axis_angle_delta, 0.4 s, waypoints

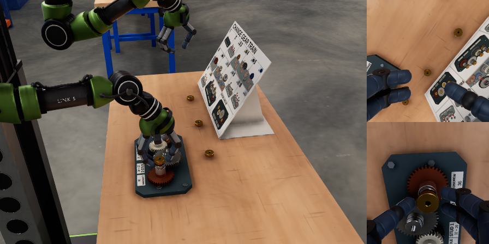R 331 -160 85, 0 0 -100, -100 -7 0, 32, tips 0 -25 145, 12 24 146, -12 24 147. L 419 202 252, 0 0 -100, 85 52 0, 38, tips 0 28 130, 12 -27 130, -12 -27 131. Base. Camera 327 -951 698, 8 84 -53, 99 -10 -2

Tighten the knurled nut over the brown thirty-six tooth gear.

right position: 0.0 0.0 0.0; rotation: -0.09 -0.14 -0.99 0.3; gripper: 2.0; thumb: 0.0 0.7 0.0; index: 0.0 -0.6 0.0; middle: 0.0 -0.7 0.0
left position: 0.0 0.0 -0.1; rotation: 0.25 -0.04 -0.97 0.9; gripper: 3.7; thumb: 0.0 0.0 0.0; index: 0.0 0.0 0.0; middle: 0.0 0.0 0.0
